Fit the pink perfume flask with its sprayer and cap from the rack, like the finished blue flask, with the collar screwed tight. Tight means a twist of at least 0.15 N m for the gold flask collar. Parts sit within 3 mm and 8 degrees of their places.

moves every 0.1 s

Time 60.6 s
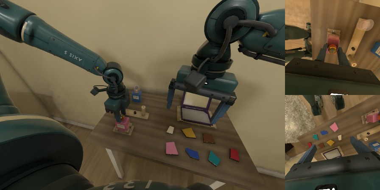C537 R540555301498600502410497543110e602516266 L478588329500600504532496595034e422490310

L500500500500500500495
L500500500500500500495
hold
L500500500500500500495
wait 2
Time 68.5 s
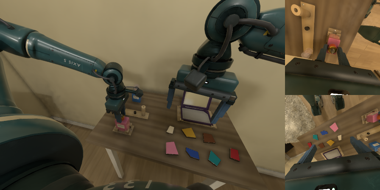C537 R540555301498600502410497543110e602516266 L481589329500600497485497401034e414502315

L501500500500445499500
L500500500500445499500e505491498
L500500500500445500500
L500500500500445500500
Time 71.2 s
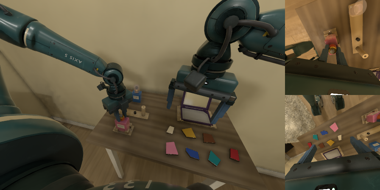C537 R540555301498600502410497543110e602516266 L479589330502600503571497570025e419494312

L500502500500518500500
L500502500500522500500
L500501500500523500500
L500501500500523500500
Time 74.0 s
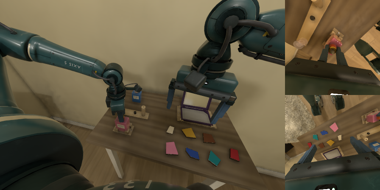C537 R540555301498600502410497543110e602516266 L481589329501600497518497402025e412505316

L500500500500497500500
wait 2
L500500500500500500500
hold
L500500500500501500500
L500500500500502500500
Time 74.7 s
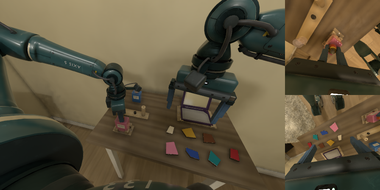C537 R540555301498600502410497543110e602516266 L481589329501600497520497402025e412505316

hold
L500500500500501500500
L500500500500502500500
hold
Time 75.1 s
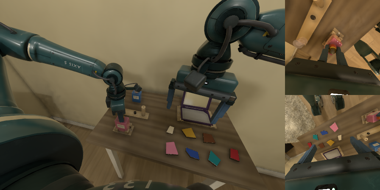C537 R540555301498600502410497543110e602516266 L481589329501600497518497402025e412505316

L500500500500501500500
L500500500500502500500
hold
L500500500500502500500
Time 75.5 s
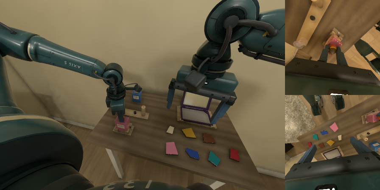C537 R540555301498600502410497543110e602516266 L481589329501600497516497401025e412505316

hold
L500500500500502500500
hold
hold
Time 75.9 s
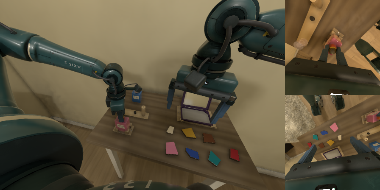C537 R540555301498600502410497543110e602516266 L481589329501600497514497401025e412505316

hold
L500500500500501500500
hold
L500500500500501500500
hold
L500500500500502500500
hold
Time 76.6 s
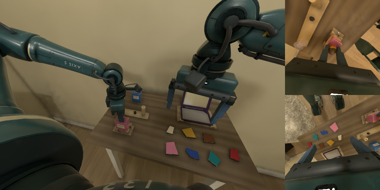C537 R540555301498600502410497543110e602516266 L481589329501600497512497401025e412505316

L500500500500502500500
L500500500500502500500
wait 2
L500500500500501500500
hold
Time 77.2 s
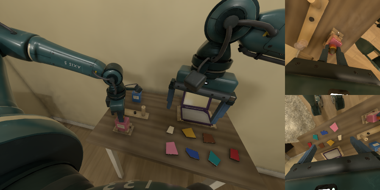C537 R540555301498600502410497543110e602516266 L481589329501600497511497401025e412505316

L500501500500501500500
L501501500500502500500
hold
L501501500500502500500
L500501500500502500500
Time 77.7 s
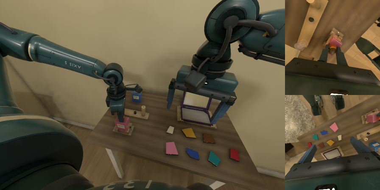C537 R540555301498600502410497543110e602516266 L481589329501600497509497400025e412505316

L500501500500502500500
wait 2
L500501500500501500500
hold
L500501500500501500500
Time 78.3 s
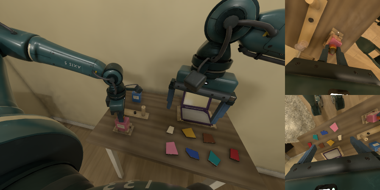C537 R540555301498600502410497543110e602516266 L481589329501600497507497400025e412506316

L500500500500502500500
hold
L500500500500502500500
L500500501500502500500
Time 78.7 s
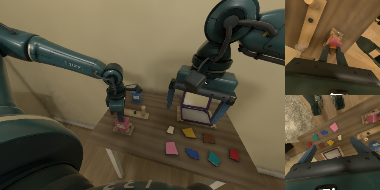C537 R540555301498600502410497543110e602516266 L481589329501600497506497400025e412506316

L500500501500502500500
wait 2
L500500500
L500500500500501500500
hold
L500500500500502500500
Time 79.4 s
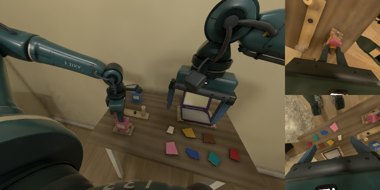C537 R540555301498600502410497543110e602516266 L481589329500600497504497400025e412506316

hold
L500500500500502500500
hold
hold
